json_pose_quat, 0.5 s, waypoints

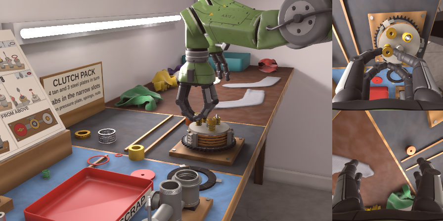R 415 -336 141, 0 0 -100, 63 78 0, 126, tips 18 -74 147, 18 74 146, -18 74 146, -18 -74 147. L 405 -44 101, 0 0 -100, -98 21 0, 17, tips 18 16 146, 18 -17 146, -18 -6 142, -18 5 142. Base. Camera 247 833 391, 25 -92 -29, -96 -26 -1
{"right": {"position": [0.415, -0.336, 0.141], "rotation": [0.001, 0.333, 0.943, 0.000], "gripper": 0.126, "thumb": [0.018, -0.074, 0.147], "index": [0.018, 0.074, 0.146], "middle": [-0.018, 0.074, 0.146], "ring": [-0.018, -0.074, 0.147]}, "left": {"position": [0.405, -0.044, 0.101], "rotation": [0.000, -0.628, 0.778, -0.001], "gripper": 0.017, "thumb": [0.018, 0.016, 0.146], "index": [0.018, -0.017, 0.146], "middle": [-0.018, -0.006, 0.142], "ring": [-0.018, 0.005, 0.142]}, "base": [0.000, 0.000, 0.000]}

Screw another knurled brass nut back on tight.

{"right": {"position": [0.416, -0.336, 0.141], "middle": [-0.018, 0.073, 0.147]}, "left": {"position": [0.418, -0.056, 0.101], "rotation": [0.000, -0.149, 0.989, 0.001], "gripper": 0.002, "thumb": [0.018, 0.000, 0.139], "index": [0.018, 0.006, 0.137], "middle": [-0.018, 0.004, 0.137], "ring": [-0.018, -0.004, 0.137]}}
